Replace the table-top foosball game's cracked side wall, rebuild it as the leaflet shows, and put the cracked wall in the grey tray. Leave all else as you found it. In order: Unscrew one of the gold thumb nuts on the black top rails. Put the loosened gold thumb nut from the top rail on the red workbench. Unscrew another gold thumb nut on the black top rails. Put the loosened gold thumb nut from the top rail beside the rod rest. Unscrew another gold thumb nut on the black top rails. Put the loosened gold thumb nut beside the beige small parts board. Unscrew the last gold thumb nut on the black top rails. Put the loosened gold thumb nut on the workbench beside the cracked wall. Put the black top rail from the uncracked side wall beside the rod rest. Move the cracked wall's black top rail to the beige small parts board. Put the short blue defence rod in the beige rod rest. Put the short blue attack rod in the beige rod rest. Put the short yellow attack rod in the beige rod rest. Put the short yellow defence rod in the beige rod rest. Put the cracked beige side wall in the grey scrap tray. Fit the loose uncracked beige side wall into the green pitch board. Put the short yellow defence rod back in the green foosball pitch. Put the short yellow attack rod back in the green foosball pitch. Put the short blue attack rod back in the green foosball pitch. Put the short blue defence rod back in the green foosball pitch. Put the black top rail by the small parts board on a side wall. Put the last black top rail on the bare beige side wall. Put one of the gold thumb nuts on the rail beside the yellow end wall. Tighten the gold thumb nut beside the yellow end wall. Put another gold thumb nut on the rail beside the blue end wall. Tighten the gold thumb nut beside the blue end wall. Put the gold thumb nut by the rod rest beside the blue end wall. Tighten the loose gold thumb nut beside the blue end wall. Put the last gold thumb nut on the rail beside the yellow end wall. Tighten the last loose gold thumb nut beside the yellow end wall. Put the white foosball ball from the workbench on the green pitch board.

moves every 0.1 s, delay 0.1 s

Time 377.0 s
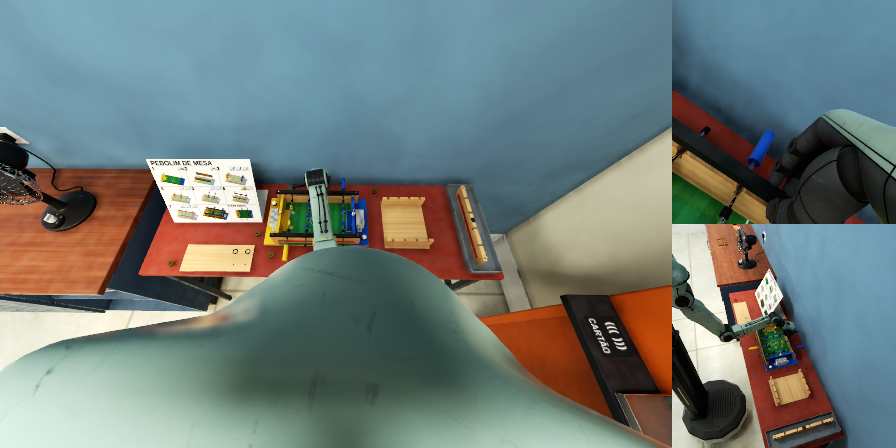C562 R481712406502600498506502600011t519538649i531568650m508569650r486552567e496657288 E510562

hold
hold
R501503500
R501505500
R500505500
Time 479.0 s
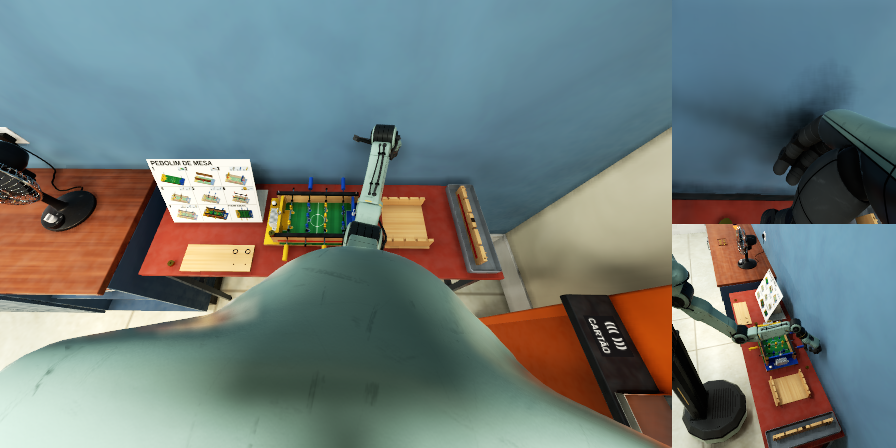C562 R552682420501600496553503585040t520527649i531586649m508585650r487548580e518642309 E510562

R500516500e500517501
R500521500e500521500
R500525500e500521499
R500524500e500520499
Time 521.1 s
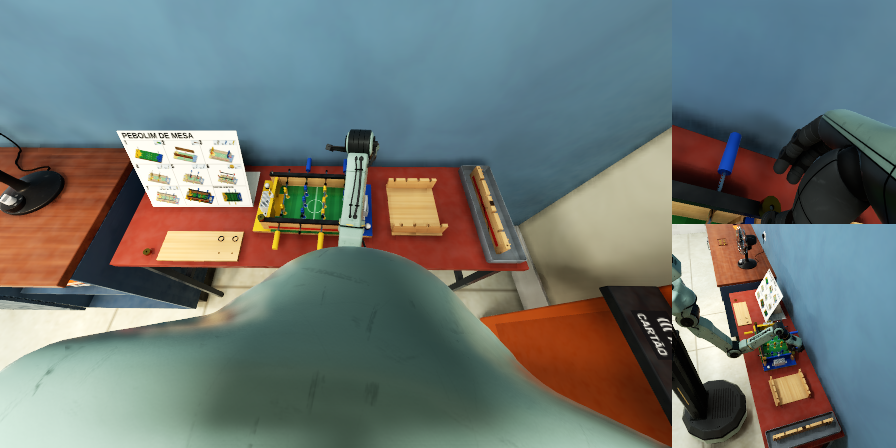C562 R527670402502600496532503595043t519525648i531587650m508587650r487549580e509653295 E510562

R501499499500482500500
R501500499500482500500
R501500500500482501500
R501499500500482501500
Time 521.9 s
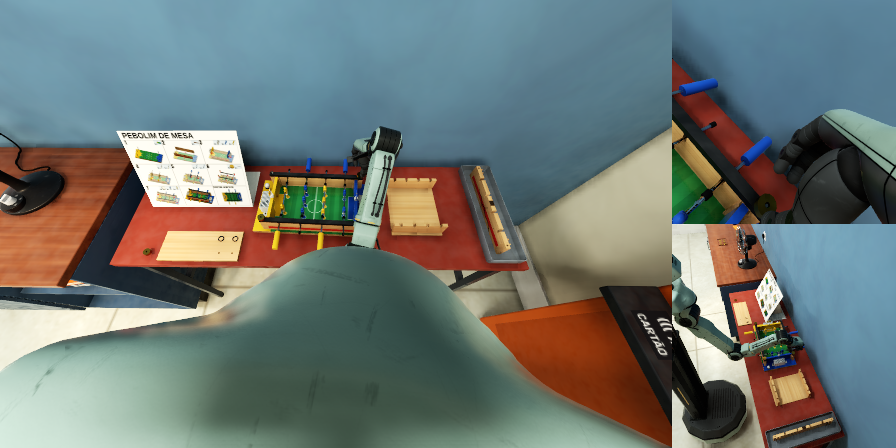C562 R526669403504600498476503597043t519525648i531587650m508587650r487549580e517650298 E510562

R501500499500483501500
R501500499500482500500
R502499499500482500500
R501499499500482501500
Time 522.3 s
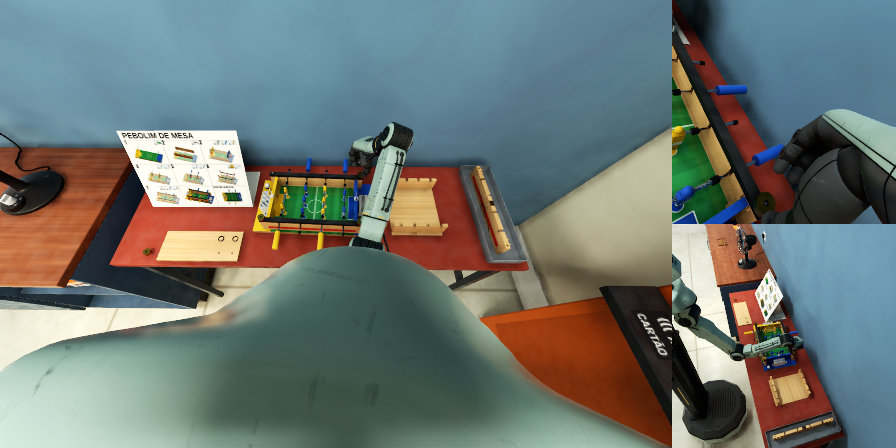C562 R526669403505600499451503587043t519525648i531587650m508587650r487549580e521647301 E510562

R501499500499482501500
R501500499499482500500
R500499499500482500500
R500499499500482500500
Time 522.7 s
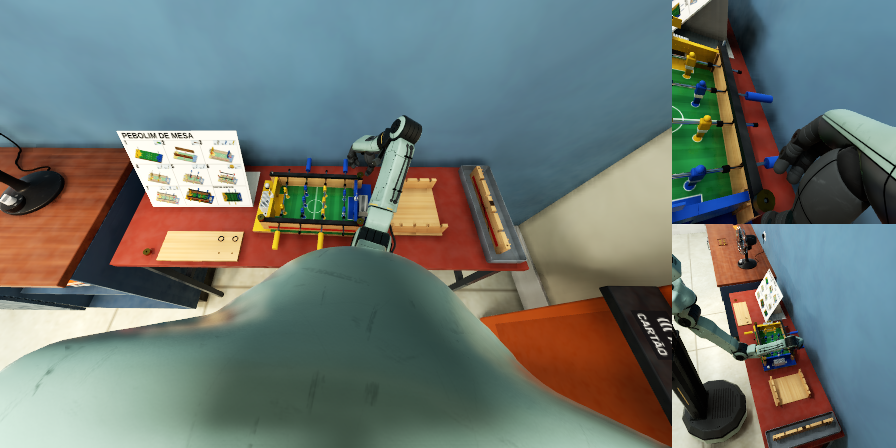C562 R525669403504600500428503570043t519525648i531587650m508587650r487549580e524643307 E510562

R501499499500482500500
R501499500500482500500
R500500500500482501500
R500500500499481500500
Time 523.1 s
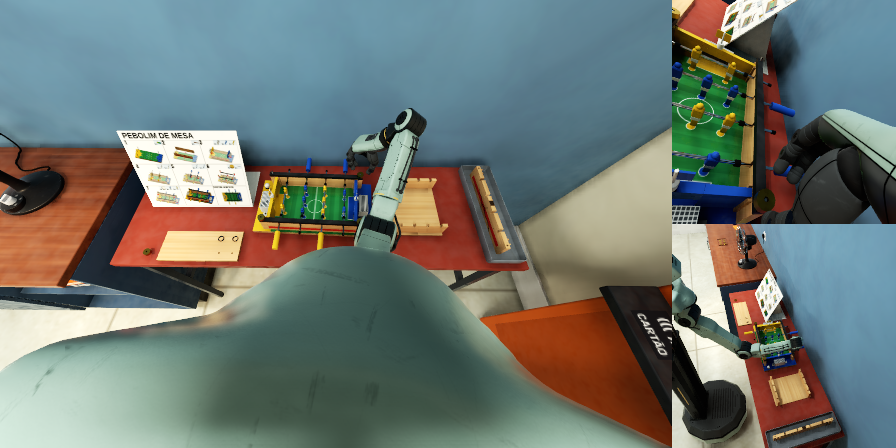C562 R524669402504600502412503547043t519525648i531587650m508587650r487549580e527637313 E510562

R500499499499479500500
R500499499500477500500
R500499499500477500500
R500501499500485500500
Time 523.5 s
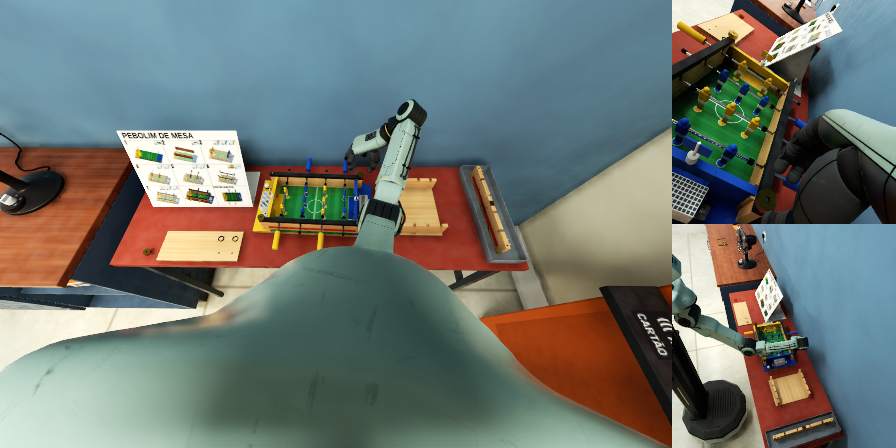C562 R523669401503600503401503514043t519525648i531587650m508587650r487549580e529628321 E510562

R500505499500494500500
R500505499
hold
R500500500
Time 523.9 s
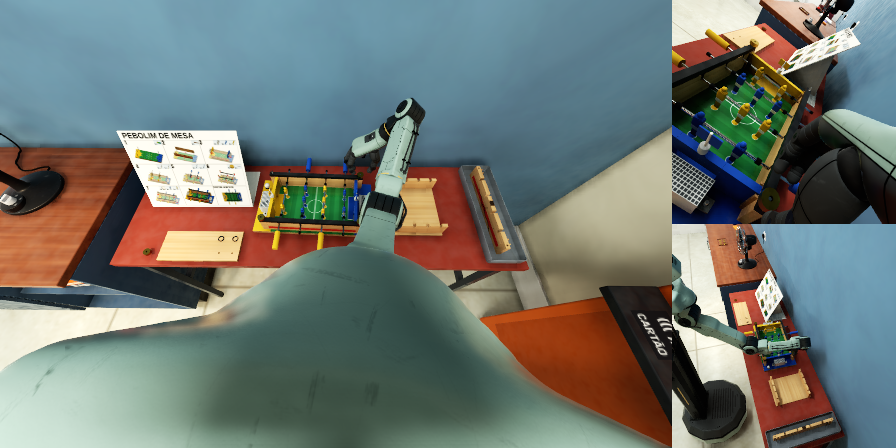C562 R523670401503600503400503509043t519525648i531587650m508587650r487549580e529626322 E510562

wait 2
R500505500
R499512500
R499515500
R499513500
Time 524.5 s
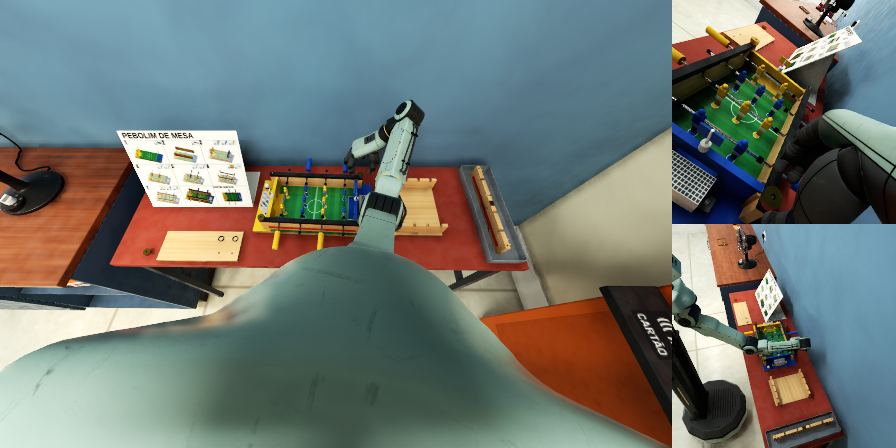C562 R523674401503600503400503509043t519525648i531587650m508587650r487549580e529627321 E510562

R500508500
hold
hold
hold
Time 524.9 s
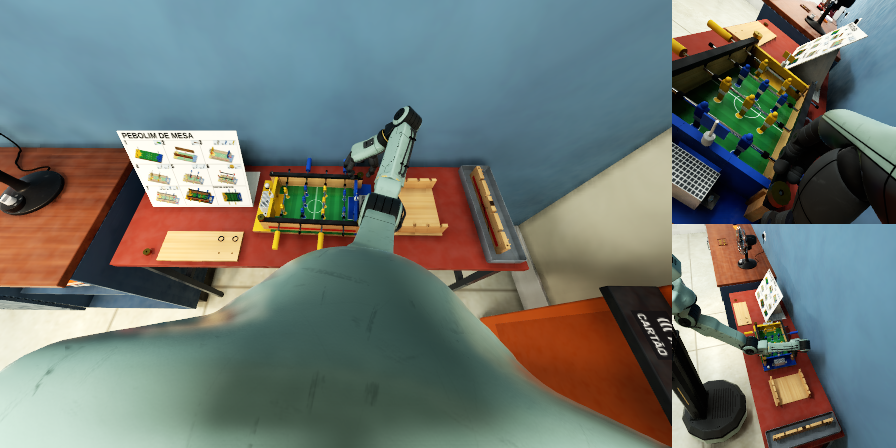C562 R523677401503600503400503509043t519525648i531587650m508587650r487549580e529627321 E510562

hold
Rt500502500i500498500m500499500
Rt501503500i500499500
R500499501t500500501i500501500m500501500
Rt500501500i500500501m501500500
Rt500505500i500497500m500497500r500500498
Rt500502500i500498500m500498500r500499500
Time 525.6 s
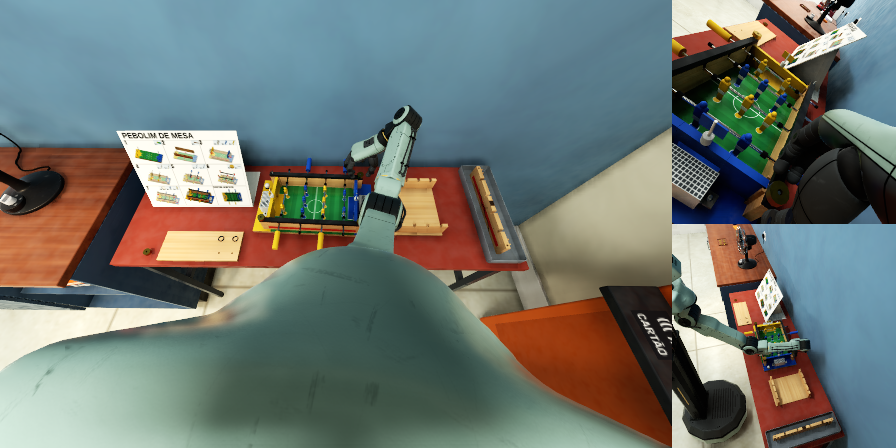C562 R523676402503600503400503509041t519527649i531587650m508587650r487549580e529627321 E510562

R499500500500501500500t500505500i500496500m500496500r500500501
Rt500506500i500494500m500494500r500500501
R500500500t500510500i500491500m500491500
Rt500504500i500494500m500490500
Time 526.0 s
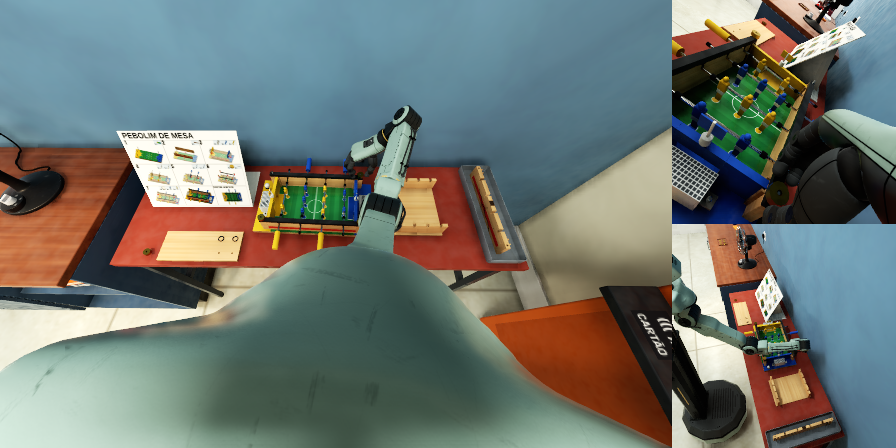C562 R523676402503600503401503510028t520533649i531581650m508581650r487548580e529627321 E510562

R500500500500505500500t500498500i500495500m500495500
R500501500500518500500t500501499i500499500m500501500
R500501499500529500500t500508498i499497499m500500499r500500499
R500500499500533500500t501514497i499495498m500497498r500500496
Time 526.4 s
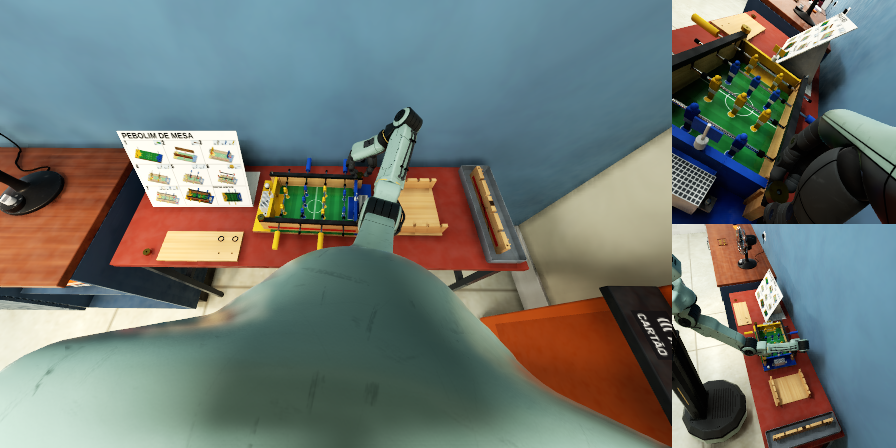C562 R524677402504600502404503528022t519534649i531575650m508575650r487548580e528634315 E510562

R500500499500537500500t502517496i499494498m500494498
R499500500500540500500t502515496i499494498r500500496
R499500500500540500500t503514496i499493498m499494498r500500497
R499500500501539500500r500500497
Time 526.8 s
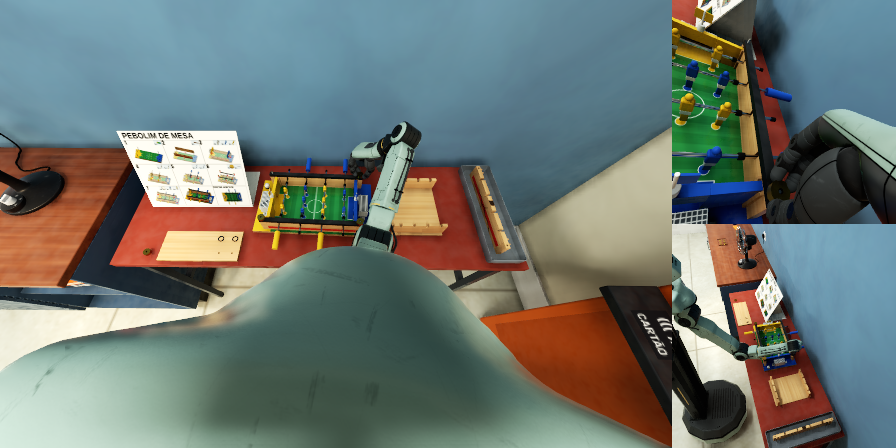C562 R525677402504600499434504575017t518538648i531574649m508574649r487549575e522647302 E510562

R499500500501539499500r500500497
R499500500500538499500r500501497
R498500501500537499500
R498500501500537499500r500501497
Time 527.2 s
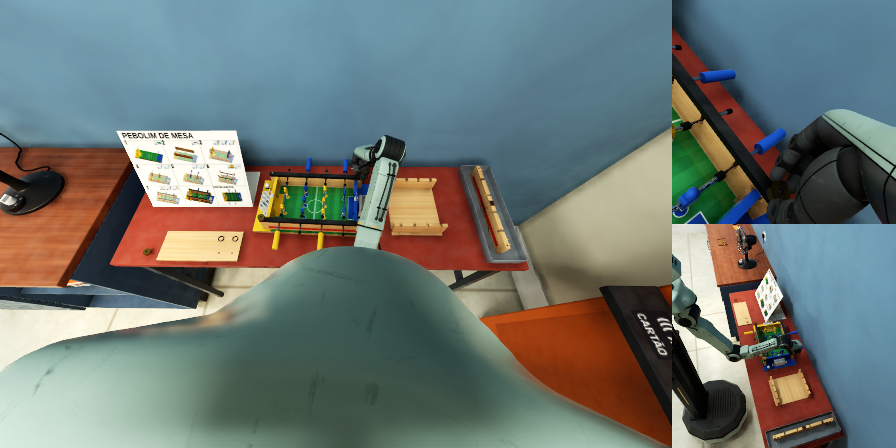C562 R527677401503600497487504599016t518538648i531574649m507573649r487549571e514654293 E510562

R499500501500537499500
R499500501500536499500
R499500501500536499500t505514496r500501498
R500500501500536499500
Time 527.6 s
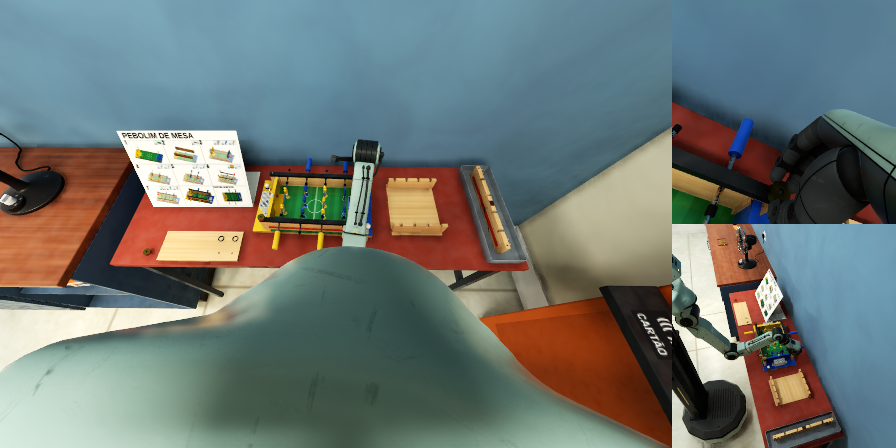C562 R528677400500600496541504591016t517538648i531574649m507574649r487550569e508655291 E510562

R500500501500537499500
R499500501499538499500
R499500502499539499500t507514496r500501500
R500500502499539499500
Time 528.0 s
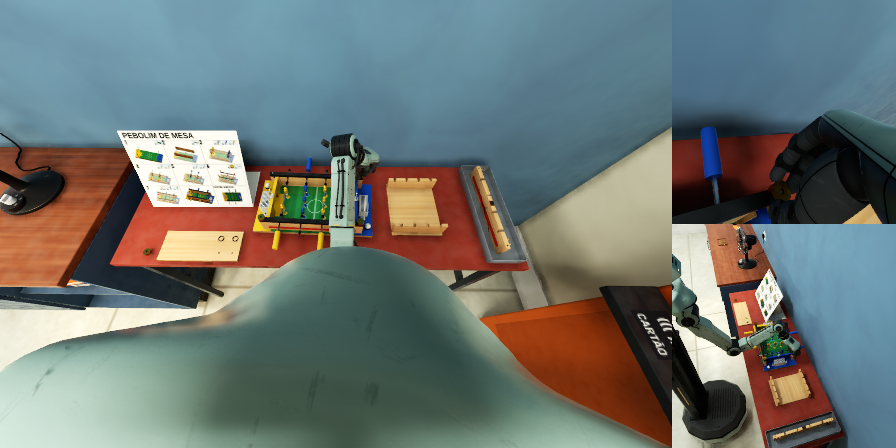C562 R528677398498600496584504554016t516539648i531574649m507574649r487551568e502651299 E510562

R500499501499526499500
R500499500499511499500t510514496
hold
hold
